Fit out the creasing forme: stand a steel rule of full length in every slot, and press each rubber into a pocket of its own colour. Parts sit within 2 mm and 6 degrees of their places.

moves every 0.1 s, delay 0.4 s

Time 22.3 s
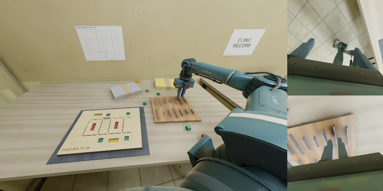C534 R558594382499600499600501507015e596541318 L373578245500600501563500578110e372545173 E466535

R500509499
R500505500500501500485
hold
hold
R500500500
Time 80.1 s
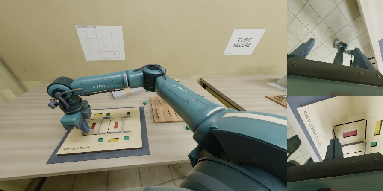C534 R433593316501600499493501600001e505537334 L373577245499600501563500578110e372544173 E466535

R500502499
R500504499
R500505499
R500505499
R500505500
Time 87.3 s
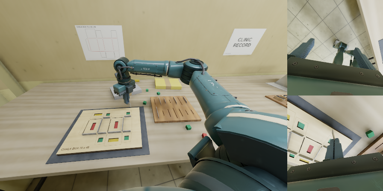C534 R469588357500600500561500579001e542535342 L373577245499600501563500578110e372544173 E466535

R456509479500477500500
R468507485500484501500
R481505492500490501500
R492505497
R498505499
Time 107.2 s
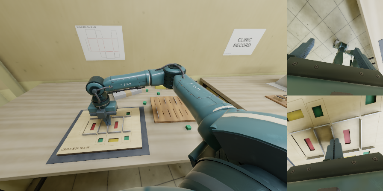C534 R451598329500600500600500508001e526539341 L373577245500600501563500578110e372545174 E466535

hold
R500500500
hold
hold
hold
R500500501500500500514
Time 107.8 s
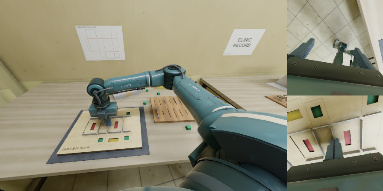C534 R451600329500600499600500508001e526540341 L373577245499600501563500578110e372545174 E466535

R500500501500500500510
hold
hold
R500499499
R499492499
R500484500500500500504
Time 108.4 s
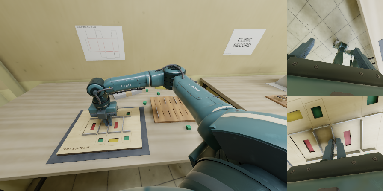C534 R451600330500600499600500508011e526540341 L373577245500600501563500578110e372545174 E466535

R506482503
R515484506
R529487509
R541490512500501500500
R552496517
R559499521500501500500
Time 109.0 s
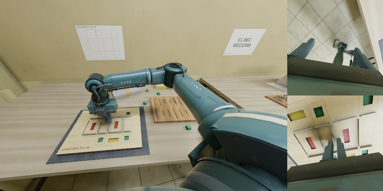C534 R452595330500600500600500508011e527537341 L373577245500600501563500578110e372545174 E466535

R562499522
R562498520
R561499519499501499500
R560501520
R554503518500501500500e546502476
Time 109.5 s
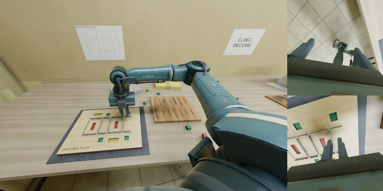C534 R475591337499600500600501507015e551537341 L373577245500600501563500578110e372545174 E466535

R542504514
R529504510
R518504507
R508503504
hold
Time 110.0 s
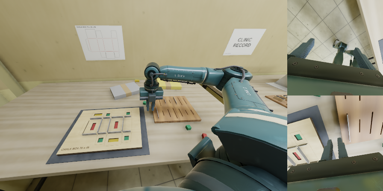C534 R507591348499600499600501505015e580539331 L373577245500600501563500578110e372545173 E466535

hold
R500501500
R500505500500501499500
R501510499
R501513499500501500500
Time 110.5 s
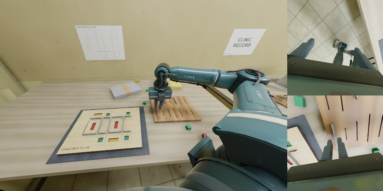C534 R516592351499600499600501505015e587540326 L373577245500600501563500578110e372545174 E466535

R501514500
R500512500
R500508501500500500485
R500504500
hold
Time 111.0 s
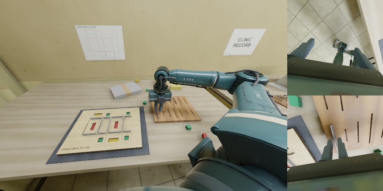C534 R516596351500600499600500504015e587540326 L373577245500600501563500578110e372545174 E466535

hold
hold
R503500501
R506500502
R512500505
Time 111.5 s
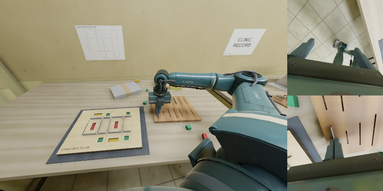C534 R516599351500600499600500504001e587541326 L373577245500600501563500578110e372545174 E466535

R518501507
R523501509
R525500509
R526500510
R526500510
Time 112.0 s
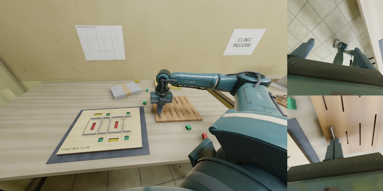C534 R519599352500600499600501504001e589542325 L373577245500600501563500578110e372545174 E466535

R526500510
R527500511
R527500510
R527500510
R526499509
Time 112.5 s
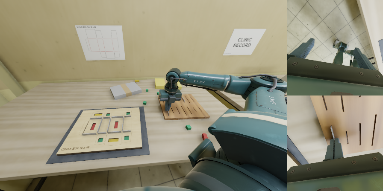C534 R532599357499600499600501504001e596542318 L373577245500600501563500578110e372545174 E466535

R526499509
R523499508
R519499507
R513500506
R508500504
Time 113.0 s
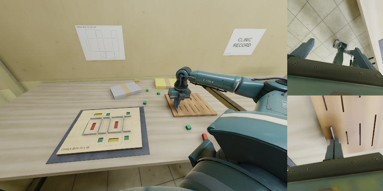C534 R547599362500600499600501504001e601542312 L373577245500600501563500578110e372545174 E466535

R504500502
R502498500
R501489500
R499480500
R493477499
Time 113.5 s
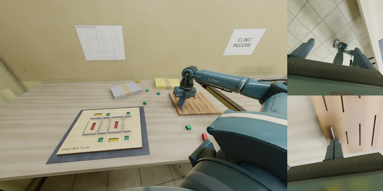C534 R554599365499600499600501504001e604543309 L373577245500600501563500578110e372545174 E466535

R484480497
R472485492
R459489488
R448493484500499500500
R441495482e473493528 Le499500500
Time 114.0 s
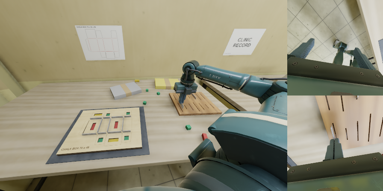C534 R553592365500600499600500504001e603542309 L373577245499600501563500578110e372545174 E466535

R439498482e468492530
R440500483e463492530
R440502482e460495529
R441500482500499501500e455494527
R439502482e451494525
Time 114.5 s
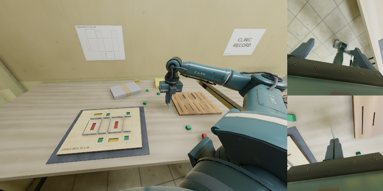C534 R527587357500600500600500505001e594541320 L373577245499600501563500578110e372545174 E466535

R438503483
R439501483500499500500
R440499483
R438499482
R438500481
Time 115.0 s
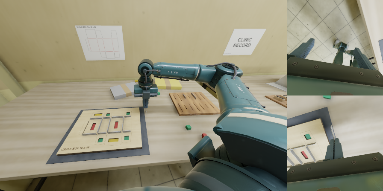C534 R495588348500600500600500505001e572537335 L373577245499600501563500578110e372545174 E466535

R439500481
R438500482500499501500e440497494
R437502482e439497488
R436506482
R445509485
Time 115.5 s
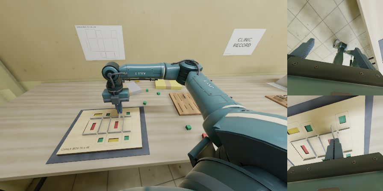C534 R462588338501600499600500506001e540536342 L373577245499600501563500578110e372545174 E466535

R455510488
R468509492
R479507495
R491505499
R498504501
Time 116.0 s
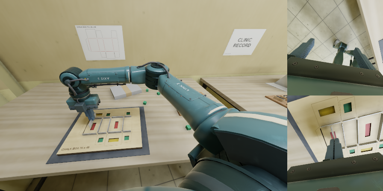C534 R431590329500600499600500507001e508536335 L373577245499600501563500578110e372545174 E466535

hold
R500501501
R500500500500499500500
hold
hold
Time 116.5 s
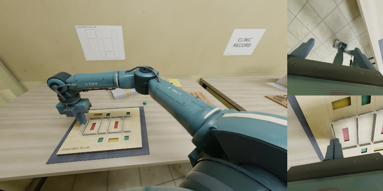C534 R423594327500600499600500507001e498538330 L373577245499600501563500578110e372545174 E466535

R500500500
R500502500
R500504500
R500504500
R500504500
R499504500
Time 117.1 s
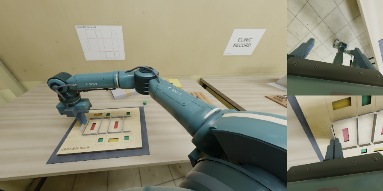C534 R423594327500600499600500508001e498538330 L373577245500600501563500578110e372545174 E466535

R499505500
R500505500
R500504500
R501504499
R501504499
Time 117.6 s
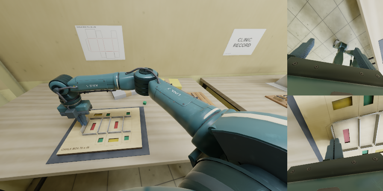C534 R423596327500600499600500508001e498539330 L373577245500600501563500578110e372545174 E466535

R501506500
R500506501
R500505500
R500505500
hold
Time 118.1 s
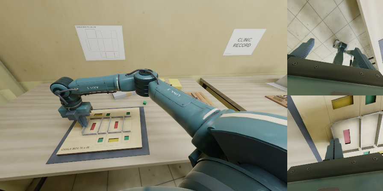C534 R423598327500600499600500508001e498540330 L373577245500600501563500578110e372545174 E466535

hold
R500500500
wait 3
R500500500500500500514
R500500500500500500511
hold
hold
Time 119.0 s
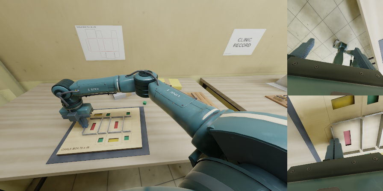C534 R423600327500600499600500508001e498541330 L373577245500600501563500578110e372545174 E466535

hold
R500492500
R501483500500500500528
R505480504
R511482508500499500500
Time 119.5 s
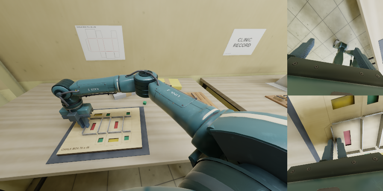C534 R423600327500600499600500508012e498541330 L373577245500600501563500578110e372545174 E466535

R521487516500498500500
R532493523500497500500
R541497532500496500500
R547498538500495500500
R550499542499495500500
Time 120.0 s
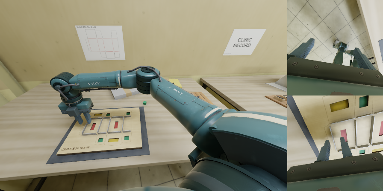C534 R425593329500600500600500508033e501538331 L373577245500600501563500578110e372545174 E466535

R550500543499496499500
R551502542500496499500
R553502541500495500500
R556500543500495500500
R555498544500495500500
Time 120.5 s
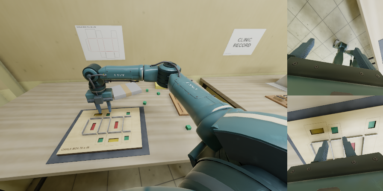C534 R447590346499600499599501516040e522537340 L373577245500600501563500578110e372545174 E466535

R554498544500495499500
R554499545500495499500
R554500544501496500500
R554500544501496500500
R555500544500495500500e514497497
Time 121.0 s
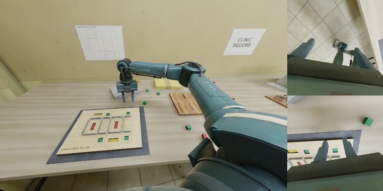C534 R476591369499600499597501525040e546538342 L373577245500600501563500578110e372545174 E466535

R552500541500495500500
R547500537501496500500
R541500531501496499500
R528500522501497499500
R517500515500498500500
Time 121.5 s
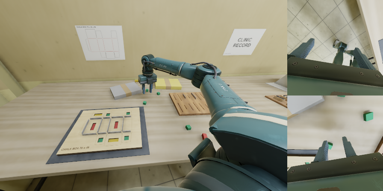C534 R505590392499600499594501533040e558539340 L373577245500600501563500578110e372545174 E466535

R508500508500499500500
hold
R500500500
hold
hold
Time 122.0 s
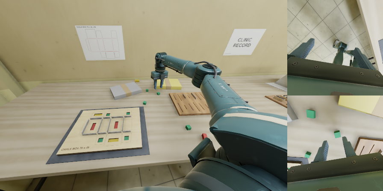C534 R524590407499600499592501538040e557539340 L373577245499600501563500578110e372545174 E466535

R500504500500499500500
R500511500500498500500
R501516499500498500500
R501518499500498500500
R500517499
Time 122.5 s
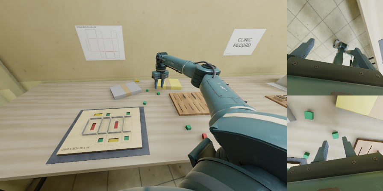C534 R525591407500600499592501539040e557539340 L373577245500600501563500578110e372545174 E466535

R500517499
R500514500
R501510500500500500460
R500505500
hold
